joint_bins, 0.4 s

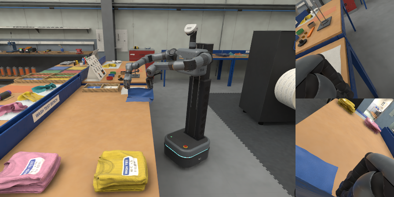R joints 46 67 -51 98 86 -46 -12, 638 -226 93, 5 5 -100, 70 72 7, 0, tips 14 44 124, 24 49 124, 6 50 124, -13 47 121. L joints 80 35 -80 99 112 -53 -35, 443 -116 97, -14 3 -99, 27 96 -1, 0, tips 13 -44 122, 24 -48 124, 6 -51 127, -13 -48 121. Torso joints 649. Base. Camera 1422 1278 606, -52 -78 -35, -83 55 1

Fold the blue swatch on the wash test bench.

143 109 117 111 117 113 135 0 128 128 128 128 128 128 128 128 128 128 128 128 108 140 138 122 146 129 92 0 128 128 128 128 128 128 128 128 128 128 128 128 128 128 128 128
